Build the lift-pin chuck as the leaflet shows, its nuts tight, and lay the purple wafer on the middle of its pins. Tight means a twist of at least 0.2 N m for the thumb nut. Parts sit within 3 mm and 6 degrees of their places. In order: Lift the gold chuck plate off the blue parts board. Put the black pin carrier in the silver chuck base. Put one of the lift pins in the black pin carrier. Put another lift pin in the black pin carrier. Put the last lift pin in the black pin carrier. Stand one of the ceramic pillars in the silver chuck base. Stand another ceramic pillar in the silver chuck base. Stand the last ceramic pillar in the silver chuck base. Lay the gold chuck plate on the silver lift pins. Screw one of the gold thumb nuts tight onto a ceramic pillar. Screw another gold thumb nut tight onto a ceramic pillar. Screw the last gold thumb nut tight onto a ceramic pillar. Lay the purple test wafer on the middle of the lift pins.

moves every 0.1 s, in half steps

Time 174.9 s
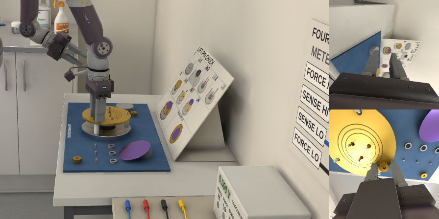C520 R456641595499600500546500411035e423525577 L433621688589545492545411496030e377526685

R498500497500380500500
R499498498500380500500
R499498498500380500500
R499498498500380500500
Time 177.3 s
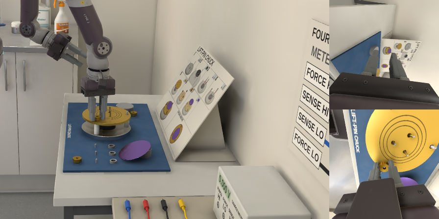C520 R456641595499600499594501533023e423525577 L433621688589545492545411496030e377526685

R498500497500620500500
R498500497500622500500
R498500497500622500500
R498500497500620500500
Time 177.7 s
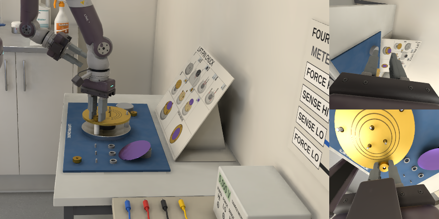C520 R456641595499600500585501447023e423526577 L433621688589545492545411496030e377526685

R498500497500620500500
R498500497500622500500
R498500497500622500500
R498500497500622500500
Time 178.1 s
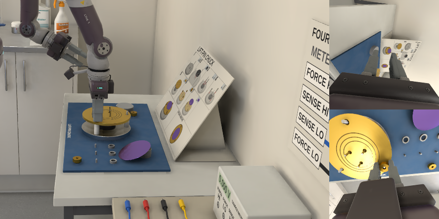C520 R456641595499600500511500401023e423526577 L433621688589545492545411496030e377526685

R498500497500620500500
R498500497500620500500
R498500497500620500500
R496500498500620500500
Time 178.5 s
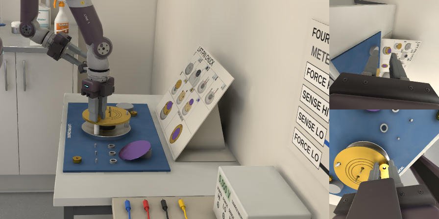C520 R456641595499600500430499429023e423526577 L433621688589545492545411496030e377526685

R496500498500622500500
R498500497500622500500
R498500497500620500500
R498500497500620500500
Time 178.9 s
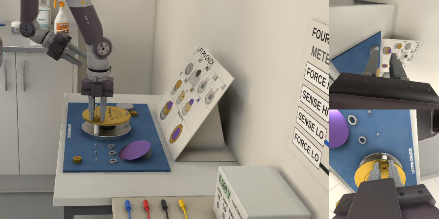C520 R456641595499600500401499510023e423525577 L433621688589545492545411496030e377526685

R498500497500622500500
R498500497500614500500
R498500497500572500500
hold
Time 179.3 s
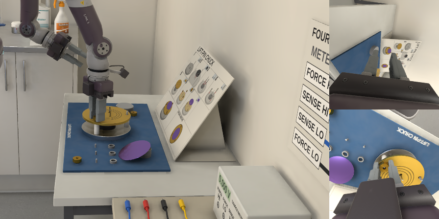C520 R456641595499600500434500575023e423525577 L433621688589545492545411496030e377526685

R498500497500504500500
hold
hold
R498500497500450500511
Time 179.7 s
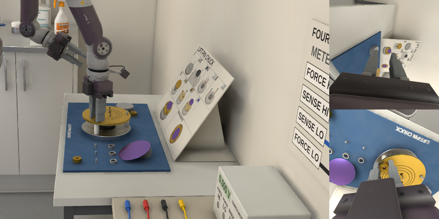C520 R456641595499600500436500577023e423525577 L433621688589545492545411496030e377526685

R498500497500402500500
R499498498500384500500
R500498500500384500500
R500498500500384500500
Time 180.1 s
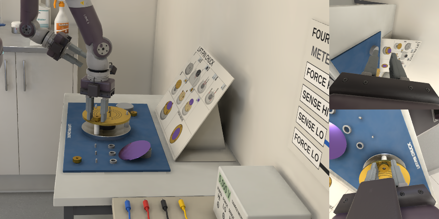C520 R456641594499600499400499510034e423526577 L433621688589545492545411496030e377526685

R499498498500382500500
R499498498500384500500
R498498497500384500500e498504497
R498498497500384500500
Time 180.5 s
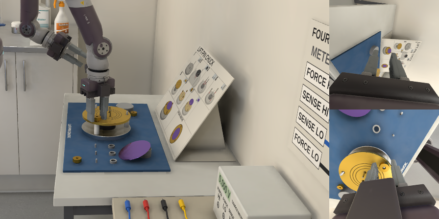C520 R456641595499600499428499431034e422526577 L433621688589545492545411496030e377526685

R498498497500384500500
R499498498500384500500
R499500498500384500500
R501498497500384500500
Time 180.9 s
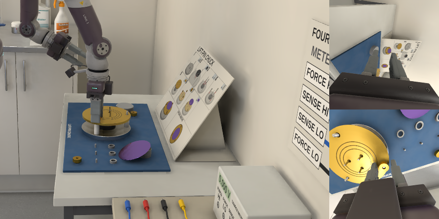C520 R456641594500600500505500400034e422526577 L433621688589545492545411496030e376526685

R499498498498382501500
R499498498498382501500
R499498498500384500500
R498498497500384500500
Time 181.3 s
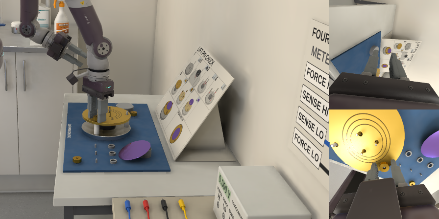C520 R456641595499600499580500440034e422526577 L433621688589545492545411496030e376526685

R498500497500384500500
R499500498500384500500
R499498498500384500500
R499498498500382500500
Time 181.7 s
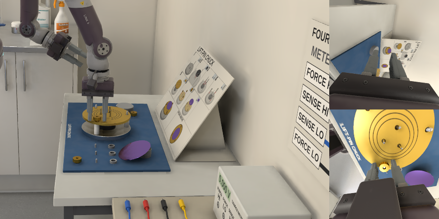C520 R456641595499600500598501521034e423526577 L433621688589545492545411496030e376526685

R498498497500382500500
R498498497500384500500
R498498497500392500500
R499498498500432500500
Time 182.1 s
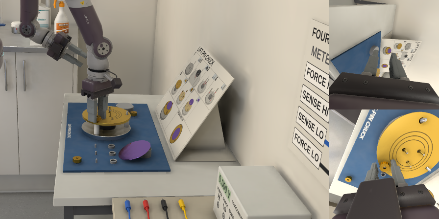C520 R456641594499600499549501587034e423526577 L433621688589545492545411496030e376526685

R499500498500474500500
hold
hold
R496498498500550500466
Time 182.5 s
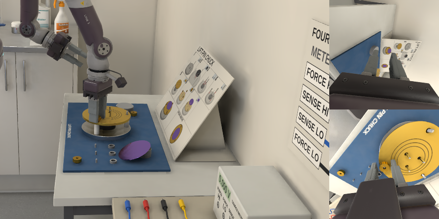C520 R456642594499600499539501592034e423526577 L433621688589545492545411496030e376526685

R497498499500596500500
R496498498500616500500
R496498498500618500500
R496498498500618500500
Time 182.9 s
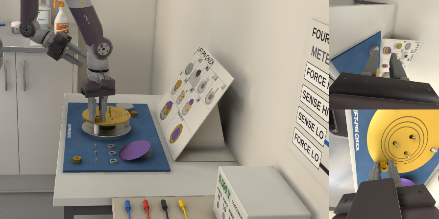C520 R456642595499600499588501548023e423526577 L433621688589545492545411496030e376526685

R499498498500616500500
R499498498500616500500
R499498498500618500500
R499498498500618500500
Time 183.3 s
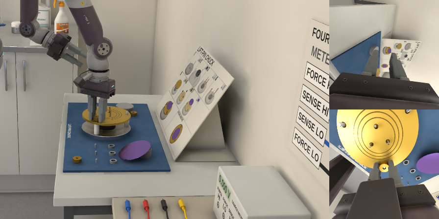C520 R456642595499600500589501455023e423526577 L433621688589545492545411496030e376526685

R499498498499616498500
R499498498499616498500
R499498498500616500500
R499498498502618499500
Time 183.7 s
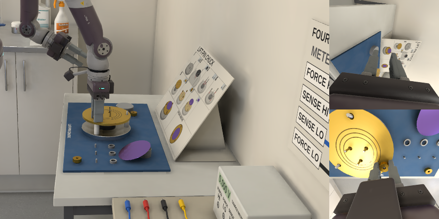C520 R456642595499600499524500403023e423526577 L433621688589545492545411496030e376526685

R499498498500618500500
R499498498500618500500
R498498497499616498500
R498498497499616498500
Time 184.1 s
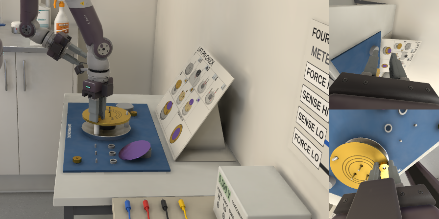C520 R456642595499600499441499419023e423526577 L433621688589545492545411496030e376526685

R498498497500618500500
R498498497502618499500
R498498497502618499500
R498498497500618500500
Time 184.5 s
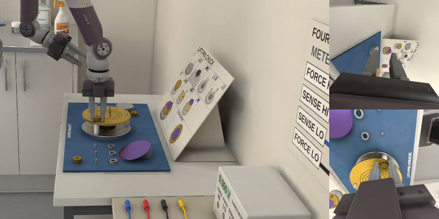C520 R456642595499600500402499481023e423526577 L433621688589545492545411496030e376526685

R499498498500612500500
R497498499500572500500
hold
hold
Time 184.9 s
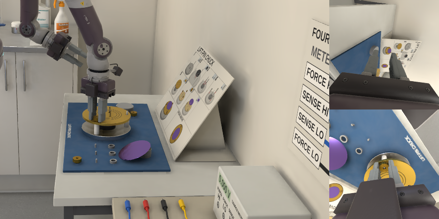C520 R456642595499600500410499543023e423526577 L433621688589545492545411496030e376526685

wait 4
R496498498
hold
hold
R496498498500522500500
R496498498500540500500
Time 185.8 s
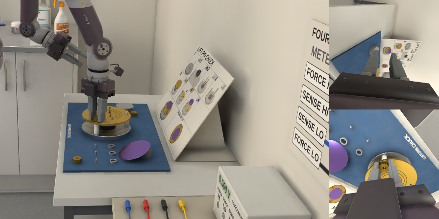C520 R456642595499600500414499551023e422526577 L433621688589545492545411496030e376526685

R496498498500532500500
hold
hold
R496498498500502500512
